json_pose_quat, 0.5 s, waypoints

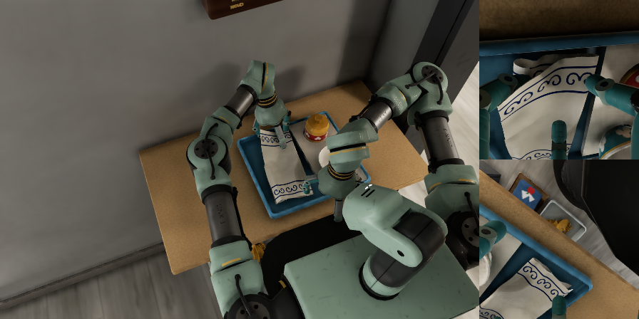R 279 -85 115, -1 0 -100, -17 99 0, 118, tips 0 -67 147, 58 33 147, -58 33 147. L 562 -60 51, -17 -17 -97, 49 -87 6, 62, tips 0 39 147, 33 -19 147, -34 -20 147. Base. Camera -74 246 1006, 53 -15 -84, -35 -94 -5
{"right": {"position": [0.279, -0.085, 0.115], "rotation": [0.005, 0.084, -0.996, 0.001], "gripper": 0.118, "thumb": [0.000, -0.067, 0.147], "index": [0.058, 0.033, 0.147], "middle": [-0.058, 0.033, 0.147]}, "left": {"position": [0.562, -0.060, 0.051], "rotation": [0.061, 0.961, 0.246, -0.106], "gripper": 0.062, "thumb": [0.000, 0.039, 0.147], "index": [0.033, -0.019, 0.147], "middle": [-0.034, -0.020, 0.147]}, "base": [0.000, 0.000, 0.000]}

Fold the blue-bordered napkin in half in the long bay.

{"right": {"rotation": [0.005, 0.084, -0.996, 0.002], "middle": [-0.058, 0.034, 0.147]}, "left": {"position": [0.563, -0.062, 0.036], "rotation": [-0.004, 0.963, 0.253, -0.088], "gripper": 0.060, "thumb": [0.000, 0.038, 0.147], "index": [0.032, -0.018, 0.147], "middle": [-0.033, -0.019, 0.147]}}
